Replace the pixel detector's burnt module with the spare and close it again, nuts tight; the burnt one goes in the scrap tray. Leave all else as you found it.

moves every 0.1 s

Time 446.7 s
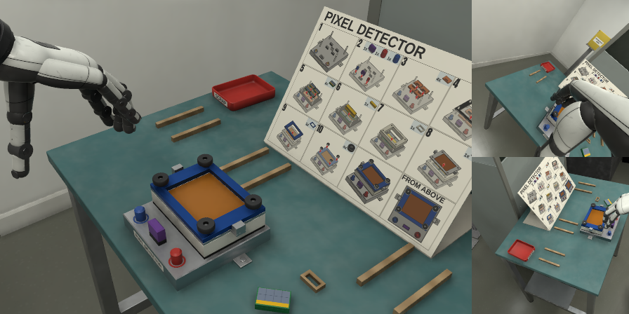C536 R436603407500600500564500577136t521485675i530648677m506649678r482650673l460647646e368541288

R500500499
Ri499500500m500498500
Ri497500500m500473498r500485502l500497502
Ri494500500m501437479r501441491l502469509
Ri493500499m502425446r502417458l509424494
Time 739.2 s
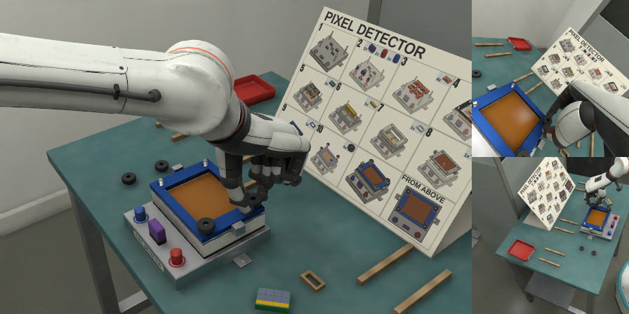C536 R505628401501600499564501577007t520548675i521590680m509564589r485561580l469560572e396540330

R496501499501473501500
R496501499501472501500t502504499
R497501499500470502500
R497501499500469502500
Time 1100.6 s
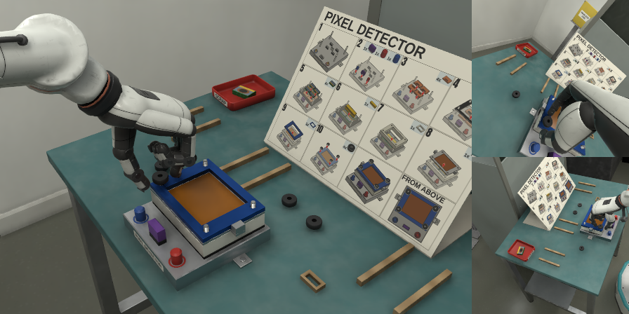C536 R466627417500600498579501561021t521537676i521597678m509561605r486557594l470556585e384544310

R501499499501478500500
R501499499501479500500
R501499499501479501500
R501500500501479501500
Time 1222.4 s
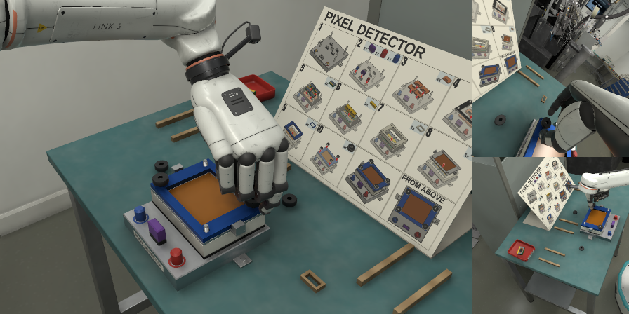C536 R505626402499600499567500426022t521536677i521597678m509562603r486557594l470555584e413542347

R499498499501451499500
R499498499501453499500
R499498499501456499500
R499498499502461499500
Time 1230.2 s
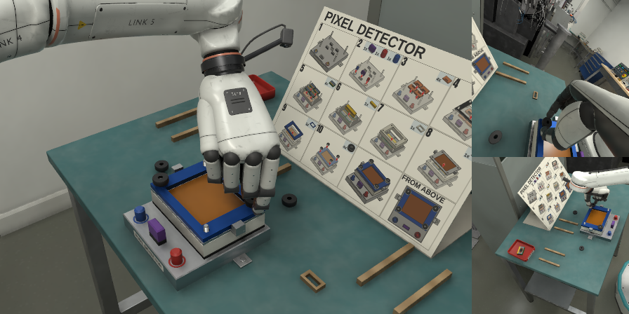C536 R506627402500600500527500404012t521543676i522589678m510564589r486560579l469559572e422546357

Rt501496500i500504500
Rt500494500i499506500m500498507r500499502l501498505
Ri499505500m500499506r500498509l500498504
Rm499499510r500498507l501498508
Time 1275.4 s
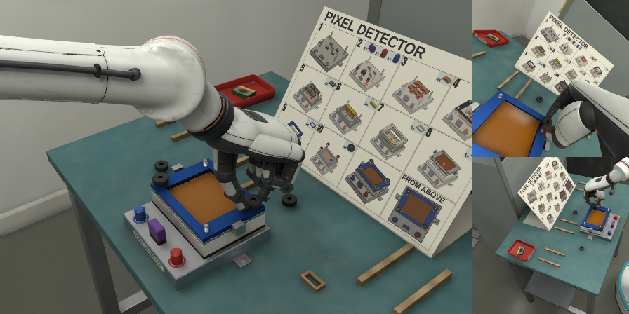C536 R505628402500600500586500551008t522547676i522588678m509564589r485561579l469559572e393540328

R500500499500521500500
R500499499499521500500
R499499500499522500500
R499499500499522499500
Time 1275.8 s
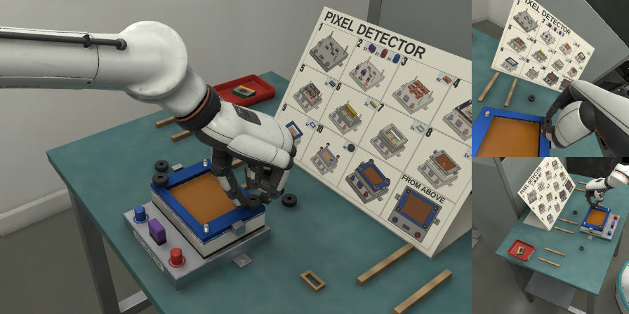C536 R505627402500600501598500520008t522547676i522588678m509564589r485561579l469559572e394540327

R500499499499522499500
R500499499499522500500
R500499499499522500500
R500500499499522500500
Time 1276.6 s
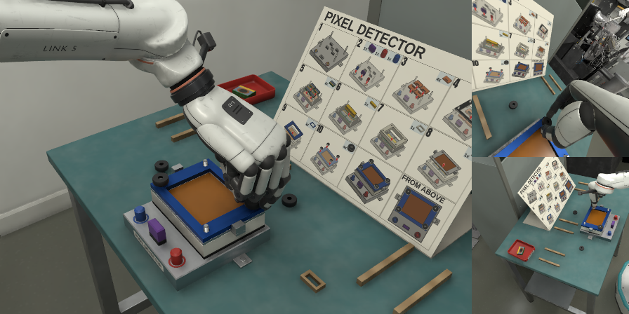C536 R505627402500600501588500453008t522547676i523587678m509564588r485561579l469559572e404540337

R500499499499521500500
R500499499499521500500
R500500499499522501500
R500500499500522501500
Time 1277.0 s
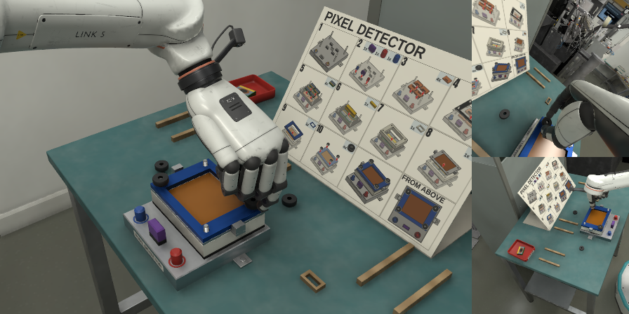C536 R505627402501600501568500427008t521547676i523587678m509564588r485561579l469559572e411541345

R500499499500522501500
R500499498500522501500
R500500498499522501500t506523492i503478492
R500500498499520501500
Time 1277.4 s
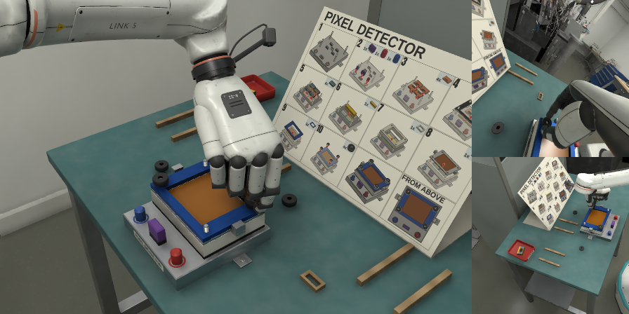C536 R506627402501600501544500410008t521546676i523587678m509564588r485561579l469559572e418544353

R500500499500516501500
R500499499500511500500
R499499499500505500500
hold
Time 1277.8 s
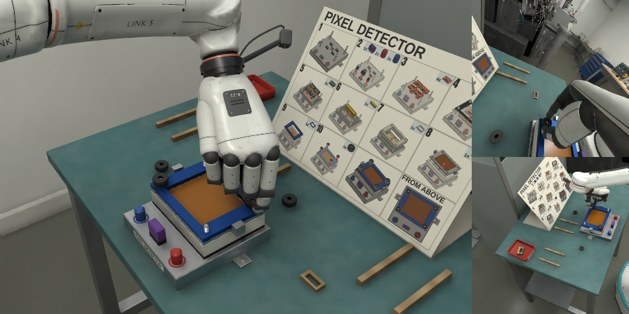C536 R506627402501600501527501404008t520546676i523587678m509564588r485561579l469559572e422546356

hold
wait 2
R499499498500502500500
R499499498500505500500
R499499498500507500500t508524492i503480493
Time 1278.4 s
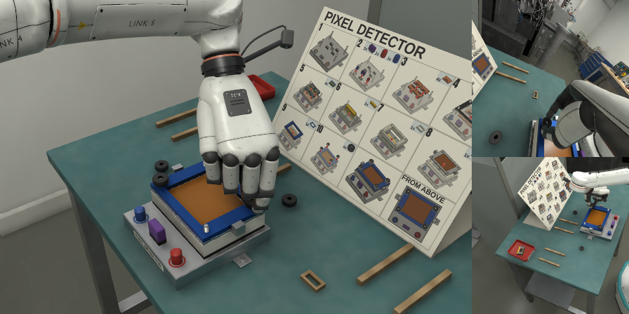C536 R506627402501600501525501403008t521546676i523587677m509564588r485561579l469559572e423546357

R499499499500508500500
R500499499500507500500
R500499499499505501500
hold
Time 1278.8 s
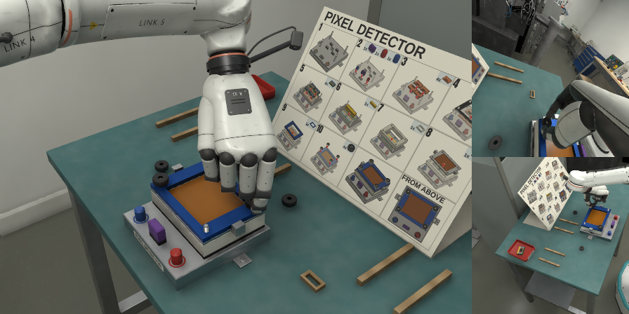C536 R506627402500600501515501401008t521546676i523587678m509564588r485561579l469559572e425548359

R500500499500500500500
hold
hold
hold
hold
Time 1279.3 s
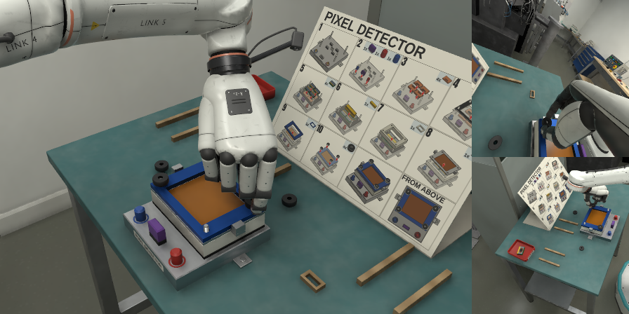C536 R506627402500600501516501401008t521546676i523587678m509564588r485561579l469559572e425548359

R499499499500502500500
R499499499500505500500t509524492i502480493
R499499499500507500500
R499499499500508500500
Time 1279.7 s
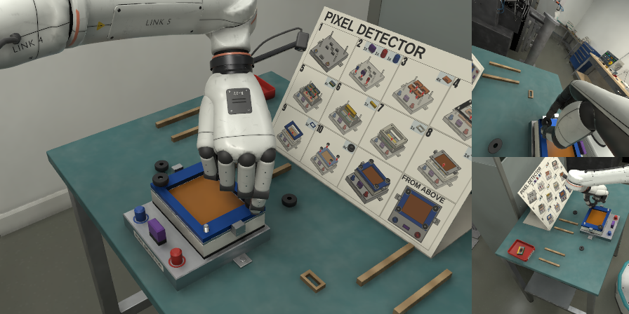C536 R506627402500600501509501400008t522546676i523587678m509564588r485561579l469559572e426548360

R499499499500508500500
hold
hold
hold
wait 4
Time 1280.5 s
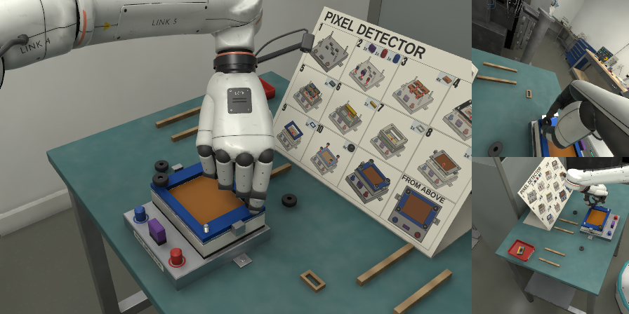C536 R505627402500600501503501400008t522546676i523587678m509564588r485561579l469559572e428549361

R499499499500502500500
R500499499500505500500
R500499499500508500500
R500499498500508500500
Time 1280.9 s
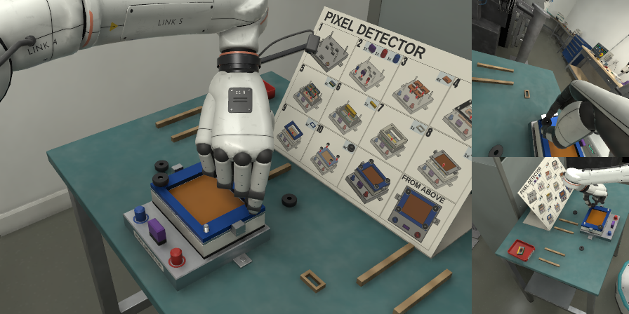C536 R505627402500600501496501400008t522546676i523587678m509564588r485561579l469559572e429550362

R500499498500507500500
R500500499500505500500
hold
hold
Rt510524491
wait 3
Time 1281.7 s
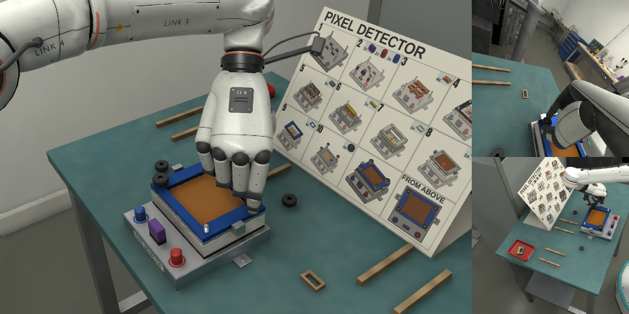C536 R506627402500600501491501400008t521546676i523587678m509564588r485561579l469559572e430551362

R500499498500502500500
R500499498500505500500
R500500498500507500500
R500500499500508500500
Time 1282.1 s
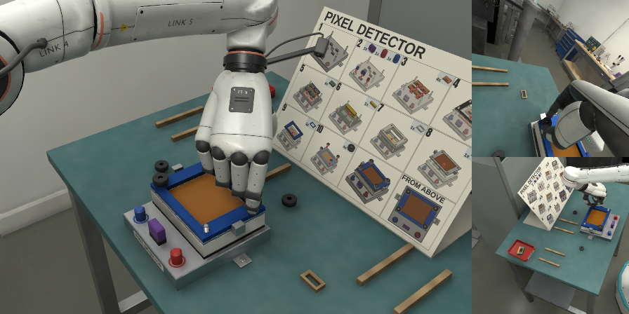C536 R506628402500600501486501401008t521546676i523587677m509564588r485561579l469559572e432551363

R500500499500508500500
hold
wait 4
Rt511524492
hold
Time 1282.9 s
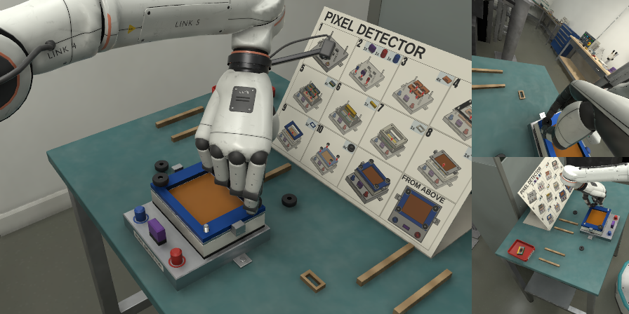C536 R506628402500600501479501402008t521546676i523587678m509564588r485561579l469559572e433552364

hold
hold
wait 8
Rt511520494i501484495
Rt510518495i501486496
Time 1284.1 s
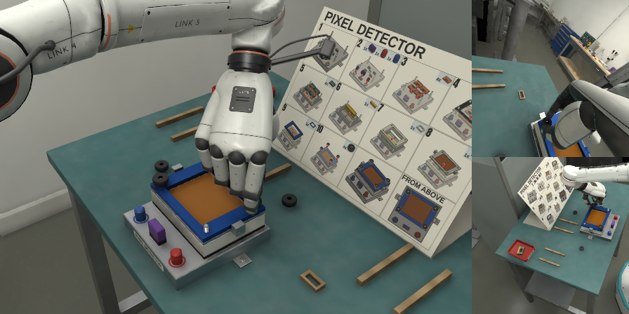C536 R506627402500600501479501402008t522546676i522587678m509564588r485561579l469559572e433552364

Rt509516495i501488496
Rt507515496i501489497
Rt507514497
Rt507513497i501490497
Rt507512497
hold
Rt506512497i501491498
hold
hold
Ri501491497
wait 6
Rt503506499i500495499
Rt501500500i500499500
Rt500499500i500501500
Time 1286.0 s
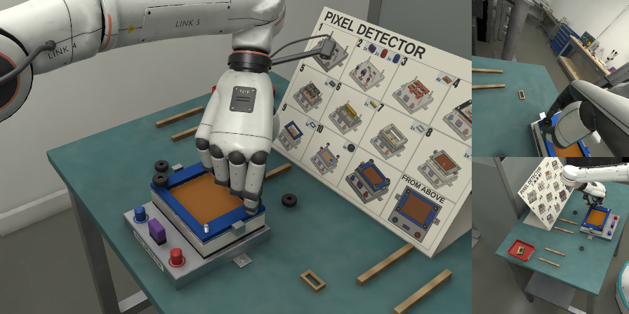C536 R506627402500600501479501402011t521544677i522588678m509564589r485561579l469559572e433552364

Rt501499500i500502500
Rt501498500i500502500
Rt501498500i500503500
R499499499t500491500i499507500m500498506r500498505l501498505
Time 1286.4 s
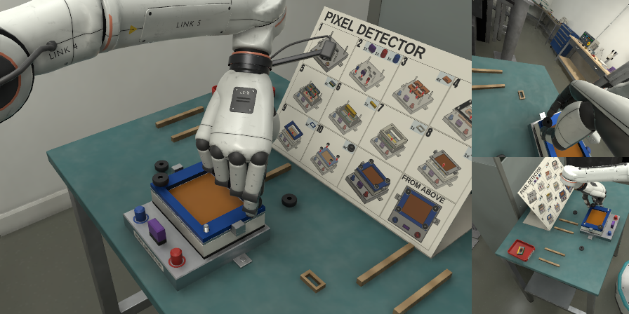C536 R506628402500600501479501402015t522542677i522592678m509564589r485561580l469559572e433552364

Rt499493500m500500507l500498505
Rm500496508r501496506l501498508
Ri500502500m500499509r500498507
Rr500499506l500500504
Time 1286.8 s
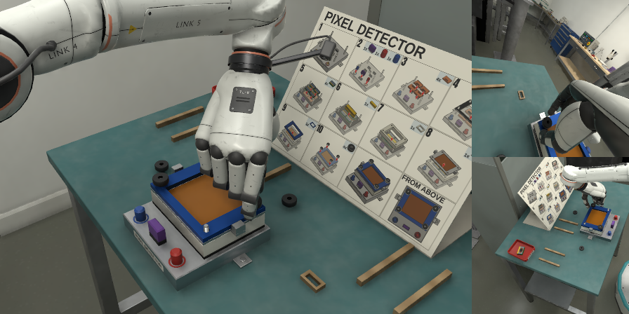C536 R506628402500600501479501402022t521535677i521598678m509561599r486557588l470556580e433552364

Rm500502505r500501505l500500502
Rm500500503r500500503l500500502
Rm500500503r500500502
Rl501499502
R499497499r500500501
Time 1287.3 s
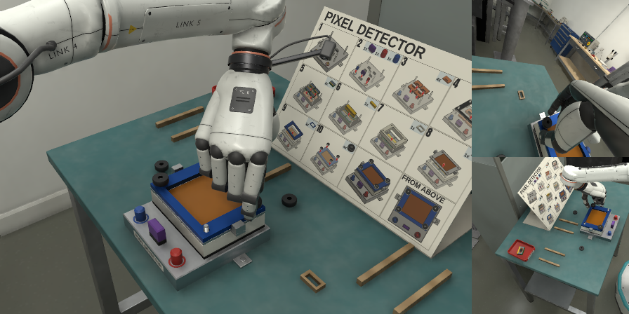C536 R506628402500600501479501402024t521535677i522599678m509562605r486557593l470556584e433552364

R499494499
R499489498
R499484498
R499484498500496500500
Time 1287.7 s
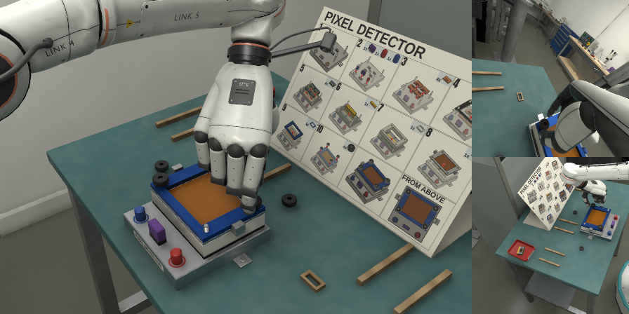C536 R505623401500600501479501402024t521535677i522599678m509562605r486557594l470555585e432552363

R499489499500489500500
R498493500500483500500
R497494502499481500500
R497494504499481499500
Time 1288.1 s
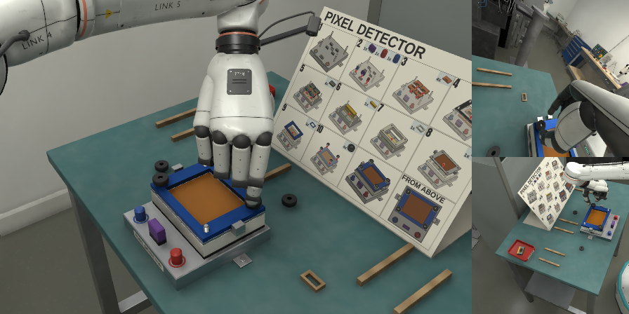C536 R505620402500600501501501400024t521535677i522599678m509562605r486557594l470555585e428549361

R495495505500482499500
R493496506501482500500
R493497507500481499500
R492498508500481499500
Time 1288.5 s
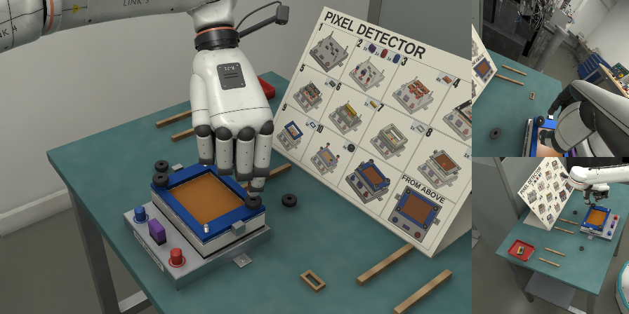C536 R503618405500600500530500404024t521535677i522599678m509562605r486557594l470555585e421546357

R491498507500481500500
R491498507501482500500
R492499508501482499500
R491499509500481499500
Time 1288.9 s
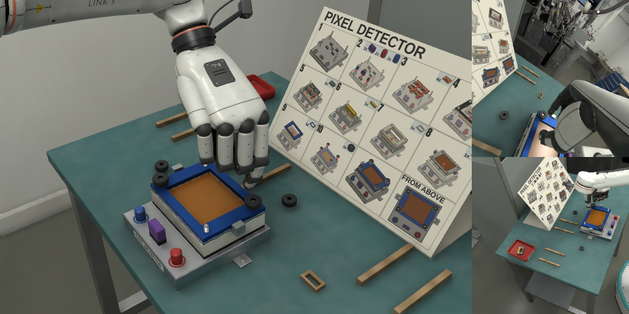C536 R500618408500600500553500415024t521535677i522599678m509562605r486557594l470555585e414543351

R491500508500482500500
R490500509501482500500
R489499510501482500500
R489498511501482500500
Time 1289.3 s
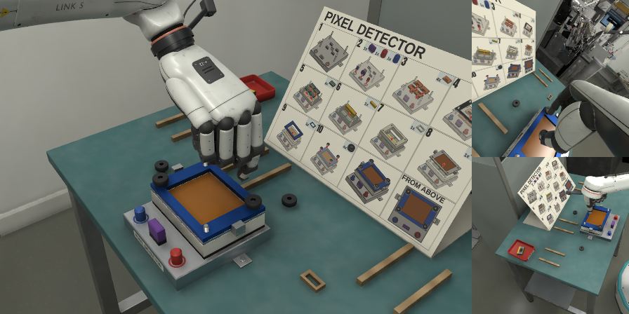C536 R496619413500600500575500433024t521535677i522599678m509562605r486557594l470555585e409541345

R489499510501482500500
R489499510500481500500
R489499511501481500500
R489500511501481500500
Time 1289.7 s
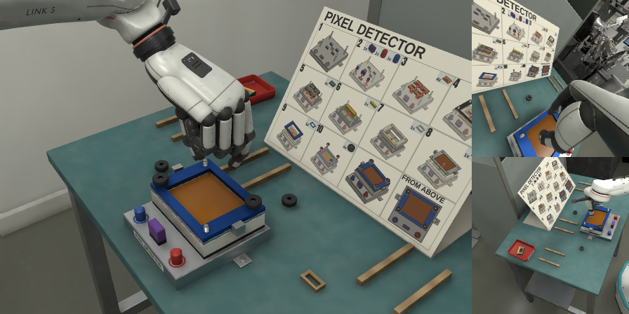C536 R490618419500600499592500461024t521535677i522599678m509562605r486557594l470555585e404540339

R489499511501482500500
R488499512501482500500
R488499512501482500500
R489498512501482500500
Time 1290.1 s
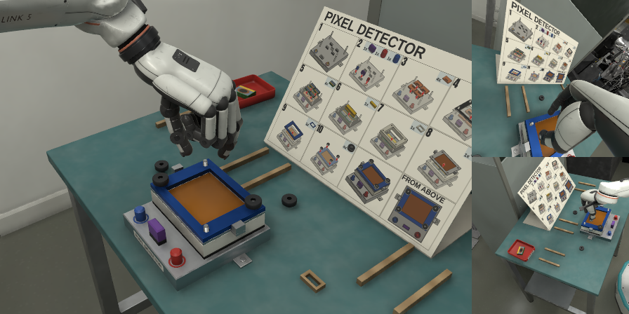C536 R485619424500600499599500488024t521535677i522599678m509562605r486557594l470555585e401540334

R488499511501482500500
R487499512501481500500
R487499513501481500500
R488498513501482500500
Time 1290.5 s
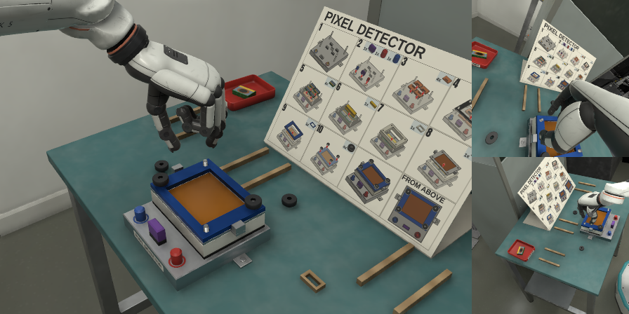C536 R479618430500600499599500517024t521535677i522599678m509562605r486557594l470555585e399540329

R488499512501482500500
R488498511501482501500
R488497511501482501500
R489498512501481501500
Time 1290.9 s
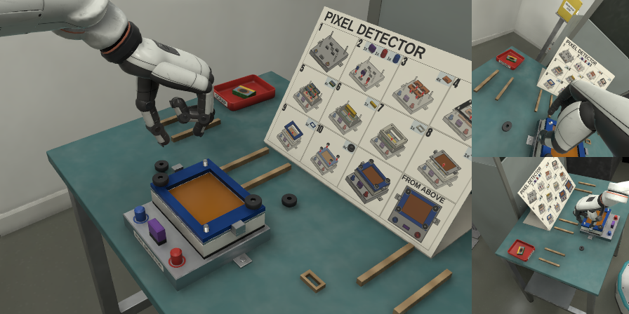C536 R474618436501600499590500544024t521535677i522599678m509562605r486557594l470555585e397540326

R488499512501481501500
R488500512501482501500
R488500513501482500500
R489500513501481501500
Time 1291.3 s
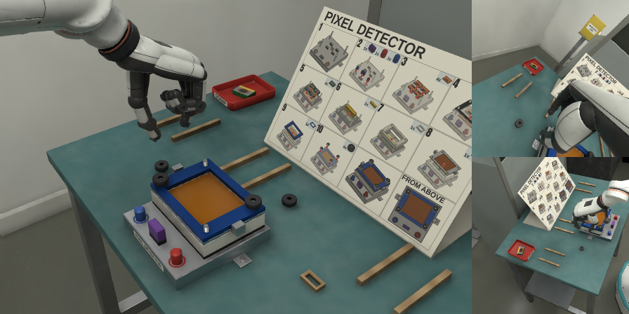C536 R469618441501600498576500565024t521535677i522599678m509562605r486557594l470555585e397540326

R490500511501482501500
R491501511501482501500
R490504511501481501500
R490507509501481501500
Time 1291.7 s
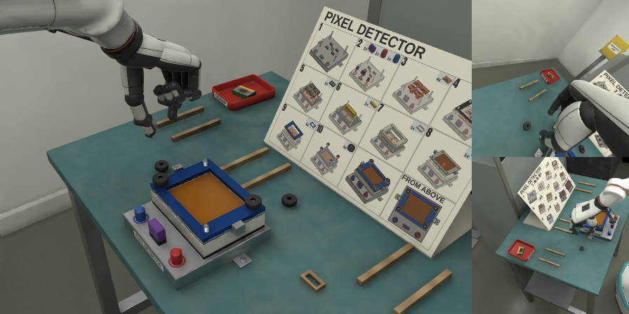C536 R463619447501600498551501586024t521535677i522599678m509562605r486557594l470555585e398540328

R492509508501482501500
R494511506501482502500
R497514503501481502500
R499514501501481501500
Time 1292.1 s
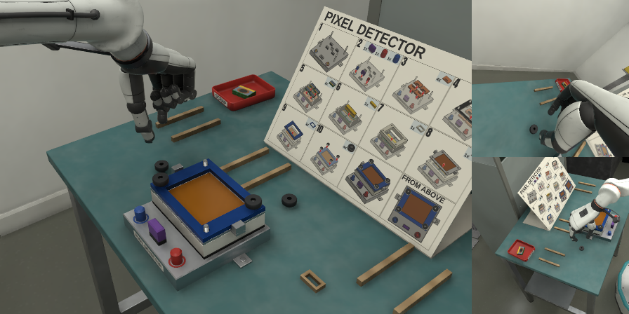C536 R460623450501600499528501596024t521535677i522599678m509562605r486557594l470555585e400540332

R499513500501482501500
R499512500501482501500
R501512500500482501500
R502513500500481501500
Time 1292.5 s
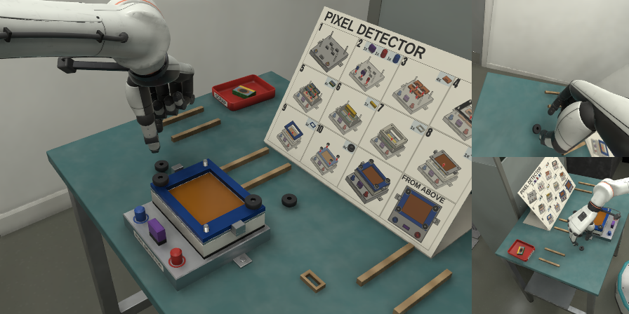C536 R460629450502600500499500600024t521535677i522599678m509562605r486557594l470555585e405540338

R502513500500481501500
R501511499500482501500
R500510498500482501500
R500510498500482501500
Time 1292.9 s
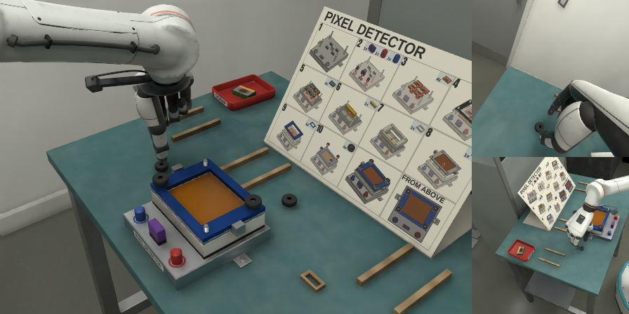C536 R460635450502600500467500594024t521535677i522599678m509562605r486557594l470555585e411541345

R501510498499482501500
R501509499499486501500
R500508500
R499507499
